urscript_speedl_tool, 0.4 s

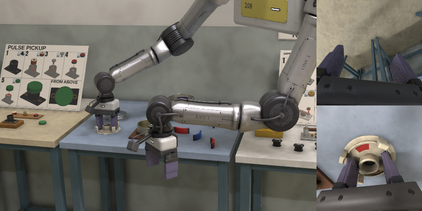R -225 690 1954, 0 100 0, -94 0 35, 50. L -12 629 1399, 0 100 0, -49 0 87, 94. Camera 710, -1 30 95, 100 3 0

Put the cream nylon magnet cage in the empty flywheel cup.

speedl(in_tool([0.000, -0.001, 0.001, 0.00, 0.00, 0.00]), a=5) # right
rq_move(190) # right
speedl(in_tool([0.000, 0.000, 0.000, 0.00, 0.00, 0.00]), a=5) # left
rq_move(0) # left
